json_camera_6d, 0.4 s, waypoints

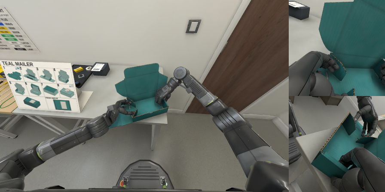R 122 47 644, 5 65 76, -93 31 -21, 3, tips 14 39 123, 20 58 124, 5 57 123, -12 56 121, -27 59 109. L -80 71 588, 77 13 63, 39 69 -61, 58, tips 15 -11 124, 20 -84 125, 4 -85 125, -13 -107 122, -27 -88 109. Base. Camera 1384, 0 -67 -75
{"right": {"position": [0.122, 0.047, 0.644], "rotation": [0.369, 0.695, -0.618, -0.928, 0.310, -0.206], "gripper": 0.003, "thumb": [0.014, 0.039, 0.123], "index": [0.020, 0.058, 0.124], "middle": [0.005, 0.057, 0.123], "ring": [-0.012, 0.056, 0.121], "little": [-0.027, 0.059, 0.109]}, "left": {"position": [-0.080, 0.071, 0.588], "rotation": [0.511, -0.715, -0.477, 0.392, 0.688, -0.612], "gripper": 0.058, "thumb": [0.015, -0.011, 0.124], "index": [0.020, -0.084, 0.125], "middle": [0.004, -0.085, 0.125], "ring": [-0.013, -0.107, 0.122], "little": [-0.027, -0.088, 0.109]}, "base": [0.000, 0.000, 0.000]}

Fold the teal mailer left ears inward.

{"right": {"position": [0.122, 0.050, 0.646], "rotation": [0.367, 0.694, -0.620, -0.929, 0.309, -0.204], "gripper": 0.000, "thumb": [0.018, 0.066, 0.110], "index": [0.020, 0.049, 0.121], "middle": [0.004, 0.046, 0.117], "ring": [-0.011, 0.052, 0.119], "little": [-0.027, 0.059, 0.109]}, "left": {"position": [-0.097, 0.064, 0.572], "rotation": [0.554, -0.683, -0.475, 0.340, 0.707, -0.620], "gripper": 0.063, "thumb": [0.015, -0.008, 0.124], "index": [0.021, -0.086, 0.125], "middle": [0.004, -0.086, 0.125], "ring": [-0.013, -0.090, 0.123], "little": [-0.027, -0.089, 0.109]}, "base": [0.000, 0.000, 0.000]}
